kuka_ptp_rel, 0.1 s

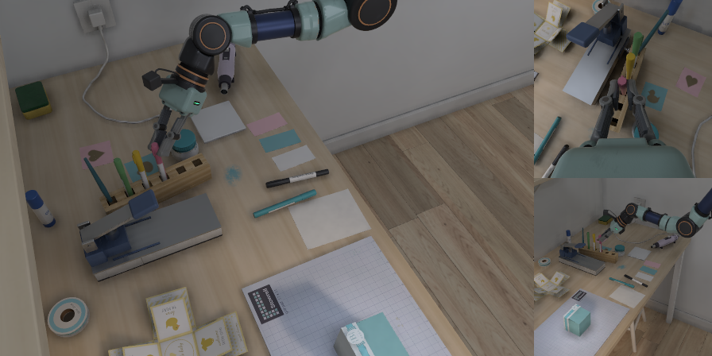R joints 33 20 73 29 -57 -43, 549 -245 134, 71 2 -70, 3 -100 0, 13. Torso joints 441. Base. Camera 879 314 816, -47 -40 -79, -65 76 0

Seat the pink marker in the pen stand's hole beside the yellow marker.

GRIP(0.0)
